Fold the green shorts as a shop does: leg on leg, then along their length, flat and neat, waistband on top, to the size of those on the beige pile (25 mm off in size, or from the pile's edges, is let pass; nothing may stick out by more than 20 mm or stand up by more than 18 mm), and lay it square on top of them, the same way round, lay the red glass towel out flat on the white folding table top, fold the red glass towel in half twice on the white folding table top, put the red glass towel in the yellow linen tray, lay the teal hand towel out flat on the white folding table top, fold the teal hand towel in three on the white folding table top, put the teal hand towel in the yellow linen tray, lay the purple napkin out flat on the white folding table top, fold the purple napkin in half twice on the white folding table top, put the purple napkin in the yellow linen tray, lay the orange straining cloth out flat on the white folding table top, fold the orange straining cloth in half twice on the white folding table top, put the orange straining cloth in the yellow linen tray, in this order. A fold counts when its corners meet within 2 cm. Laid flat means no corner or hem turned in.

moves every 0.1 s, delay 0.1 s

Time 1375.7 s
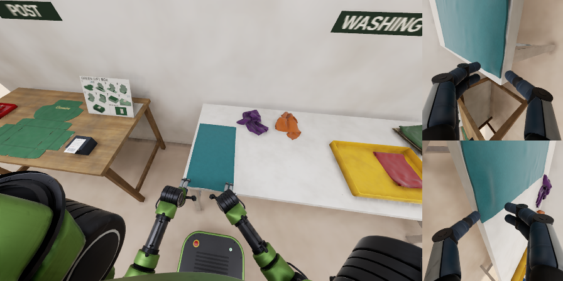C551 R523701323517567572516426565042t500469645i512529647m488529646e567652225 L464701329513567573488575434043t500531645i512471647m488470646e438645216 E508552

R499499493 L500499497
hold
hold
hold
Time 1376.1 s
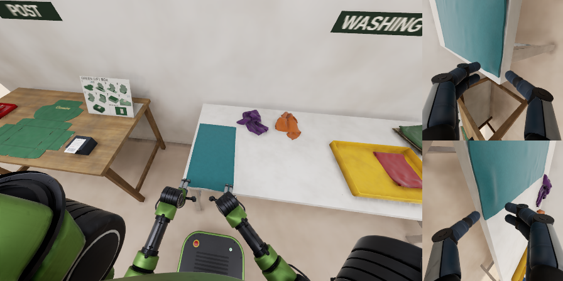C551 R523700321517567572516426565043t500469645i512529647m488529646e568651224 L464701328513567573488575434043t500531645i512471647m488470646e438645215 E508552

hold
hold
R500500500
R500501500
hold
R500500500
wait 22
R500502499502499499500t500498500i500503500m500503500 L501502499502500500500t500502500i500497500m500498500
